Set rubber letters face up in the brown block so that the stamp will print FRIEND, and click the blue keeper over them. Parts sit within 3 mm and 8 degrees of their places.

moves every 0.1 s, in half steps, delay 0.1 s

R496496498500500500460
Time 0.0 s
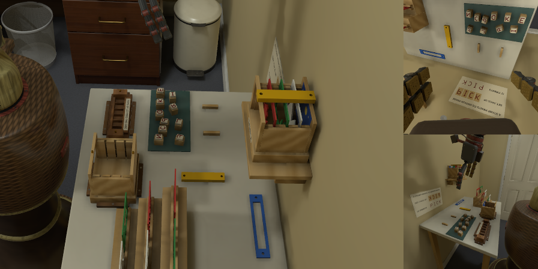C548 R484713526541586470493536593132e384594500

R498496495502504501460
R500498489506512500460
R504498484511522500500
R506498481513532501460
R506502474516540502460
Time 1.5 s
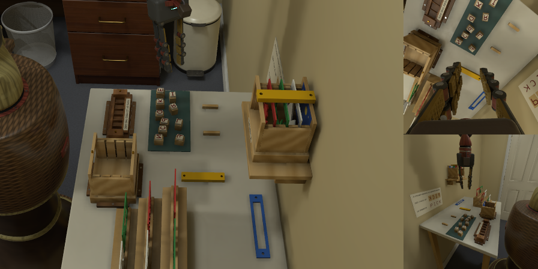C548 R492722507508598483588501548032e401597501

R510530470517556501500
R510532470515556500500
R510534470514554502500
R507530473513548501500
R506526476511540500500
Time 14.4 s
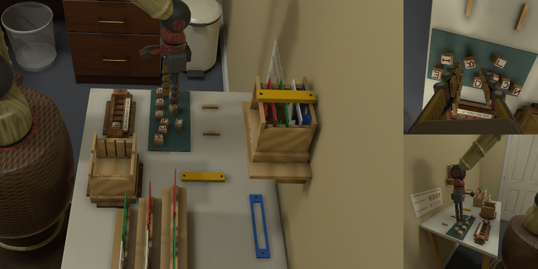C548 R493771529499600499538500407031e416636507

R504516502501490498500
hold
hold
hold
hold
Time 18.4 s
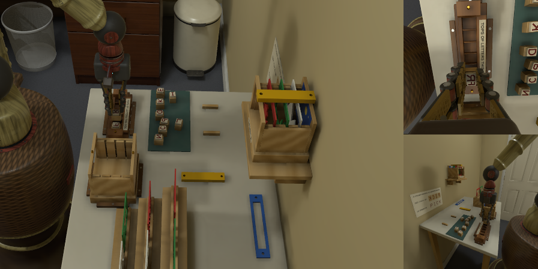C548 R451771514500600500600500503018e380628496

hold
R498502499
R499506497
R497508497
R496508498501502498500
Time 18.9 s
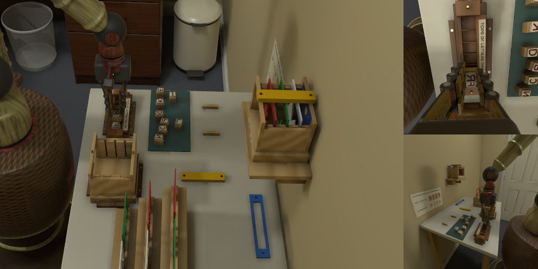C548 R451772514500600500600500503018e381629496

R496508498
R498508499
R499508497
R501508498
R498506499
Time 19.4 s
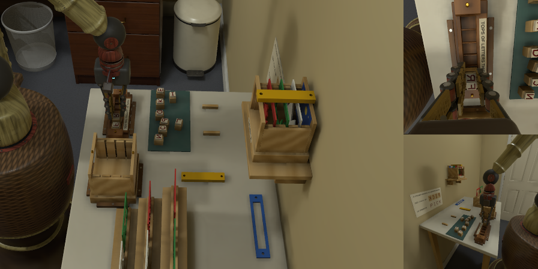C548 R451775514500600500600500502018e383629497

R498506499
R496508498
R498508499
R498504499
hold
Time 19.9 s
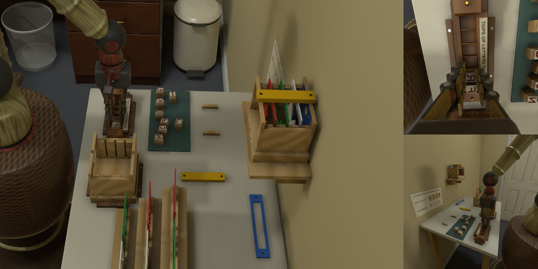C548 R451778514500600500600500502018e385630497

hold
R499498497500500500514
hold
hold
R496498498
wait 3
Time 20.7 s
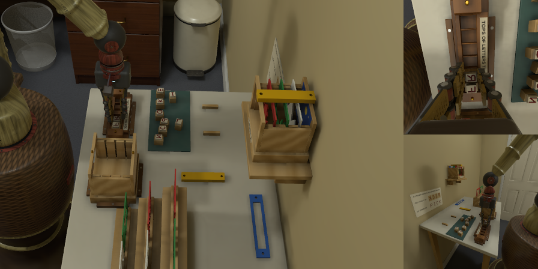C548 R451778514500600500600500502031e385630497

hold
R498488499
R500474500
R508464506500510500500
R527464518500528500500
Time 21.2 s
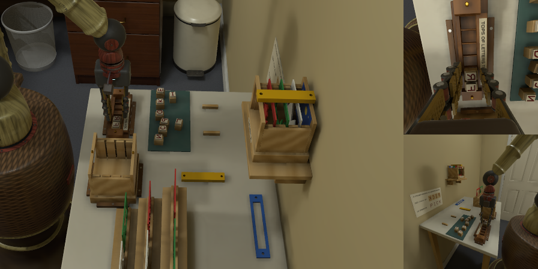C548 R451776514500600500600500502032e383629497

R546472530500548500500
R561486541500562500500
R569496546500570500500
R571496547502574501500
R569496546503574499500
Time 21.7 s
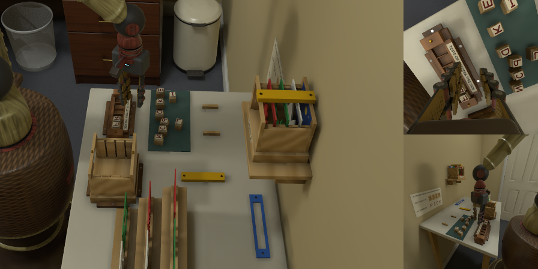C548 R467771524499600499587500451032e397631502

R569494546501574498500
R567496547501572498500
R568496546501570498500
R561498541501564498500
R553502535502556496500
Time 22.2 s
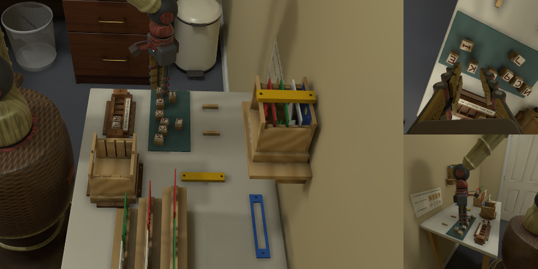C548 R486770537499600499537500407032e413635509

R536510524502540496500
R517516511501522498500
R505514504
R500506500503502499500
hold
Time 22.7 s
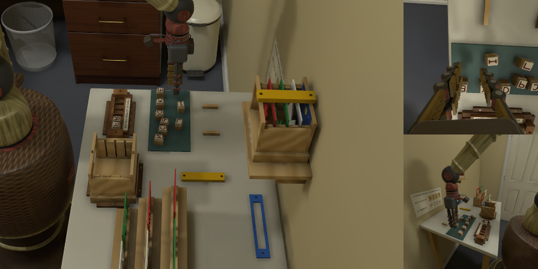C548 R493774542500600500512500401032e418638512

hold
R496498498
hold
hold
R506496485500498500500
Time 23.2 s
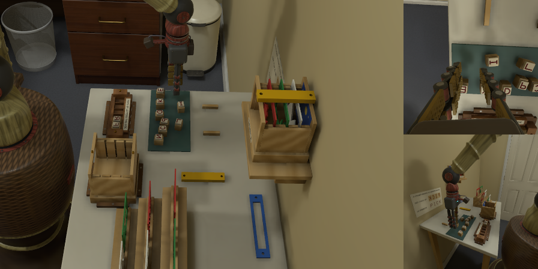C548 R493774542500600500512500401032e418638512

R513496473500496500500
R522496464500496500500
R525494461498494499500
R522494464
R513496473500496500500
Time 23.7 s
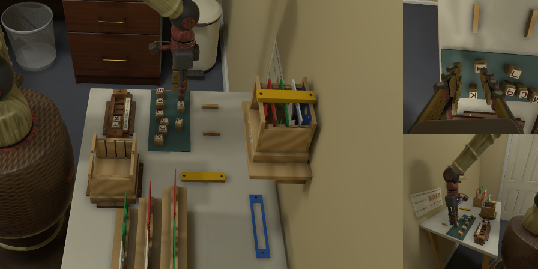C548 R498774535500600500516500401032e421639510

hold
R500496496
hold
hold
R499508497
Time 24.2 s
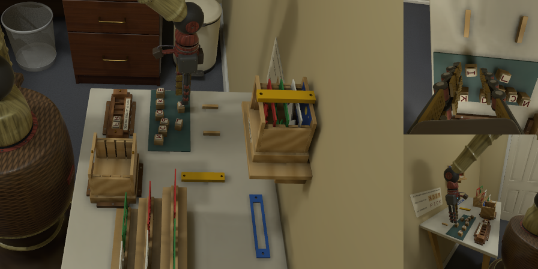C548 R500774532500600500517500402032e422639509

R499520497
R498524499
R498518499501502498482
R496510498
R497502497500500500500
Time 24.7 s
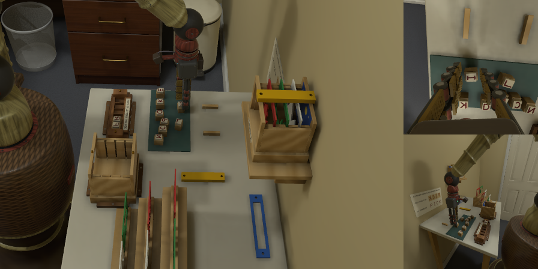C548 R500779532500600500516500401032e424641509

hold
R498498499
hold
hold
hold
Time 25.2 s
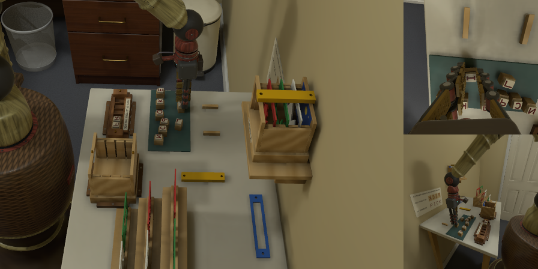C548 R500779532500600500517500401018e425641510

hold
R498480499
R496460498
R491438496500494500500
R477432493500484500500
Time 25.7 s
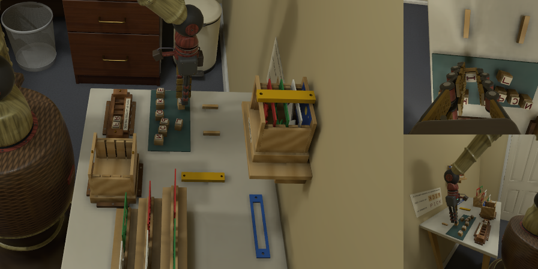C548 R500774532500600500517500402018e423640509

R450450485500460500500
R422476480500436500500
R408492477500424500500
R406494476499422502500
R406498476499422502500
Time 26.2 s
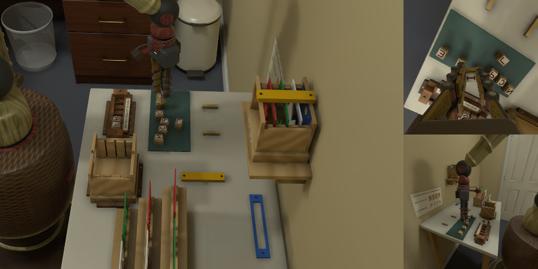C548 R480766527501600500568499427018e401631503

R406498476499422502500
R409496475499424502500
R412496476499426502500
R422504480499436502500
R438512483499448502500
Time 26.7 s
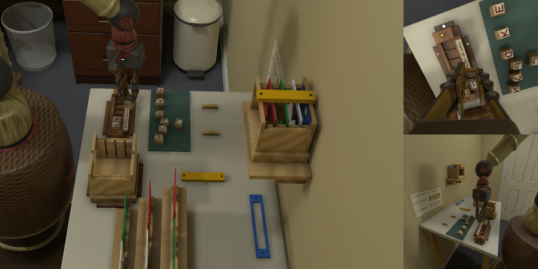C548 R458766522501600500598499482018e385628498

R463520489499468502500
R484524496499486502500
R496516498
hold
hold
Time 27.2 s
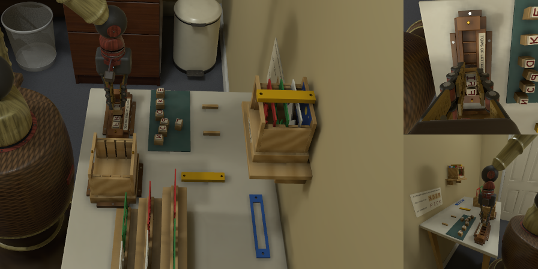C548 R451771520500600500600500503018e381628497

hold
hold
hold
hold
hold
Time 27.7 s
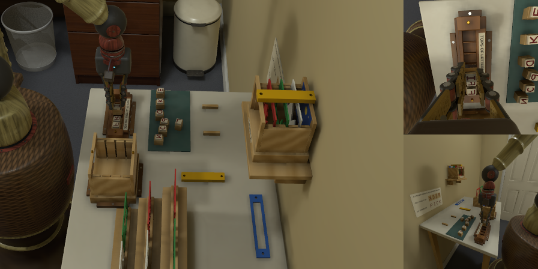C548 R451771520500600500600500502018e381628497

R496500498
R496504498
R498508499
R498508499
R499508497
R497508497
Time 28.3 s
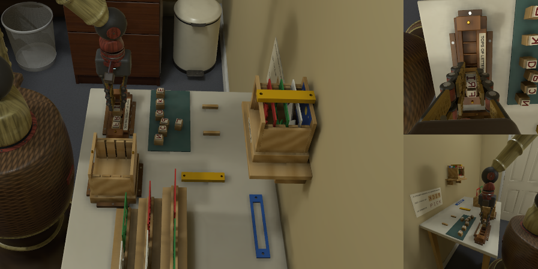C548 R451773520500600500600500502018e383629497

R496508498
R498508499
R498508499
R498508499
R498506499
